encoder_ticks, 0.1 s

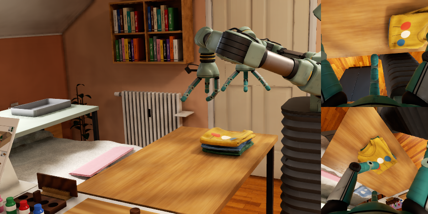R joints 100 23 -74 111 -121 131 119, 406 -57 249, -1 3 -100, -26 96 3, 135, tips 0 4 138, 97 56 128, -96 55 128. L joints 121 44 -106 103 -103 111 -45, 469 233 260, 1 0 -100, 42 -91 0, 133, tips 0 110 128, 97 -56 128, 2 1 138. Torso joints 316. Base. Camera -101 1622 558, 48 -85 -21, -87 -48 -5
3180,2306,1211,3309,671,3534,3403,135,0,4,138,97,56,128,-96,55,128,3428,2547,845,3225,871,3310,1540,133,0,110,128,97,-56,128,2,1,138,316,0,0,2048

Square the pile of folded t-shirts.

3169,2310,1177,3227,669,3488,3278,135,0,4,139,97,56,128,-96,56,128,3428,2547,845,3225,871,3310,1540,133,0,110,128,97,-56,128,1,1,138,316,0,0,2048
